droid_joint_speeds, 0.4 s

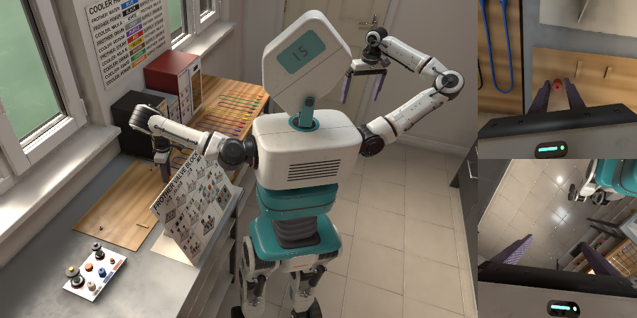R joints -4 123 34 108 -49 102 -146, 330 -345 417, 0 0 -100, 0 100 0, 128. L joints -56 120 14 93 109 -45 87, 404 477 27, -1 0 -100, -96 29 1, 37. Torso joints 398. Base. Camera -815 407 1156, 74 -16 -65, -19 -98 3

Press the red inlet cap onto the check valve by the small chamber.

[0.00, 0.00, 0.00, 0.00, 0.00, 0.00, 0.00, 0.00, -0.01, 0.00, 0.00, 0.00, 0.00, 0.00, 0.00, 1.00, 0.000, 0.000, 0.000, 0.000]
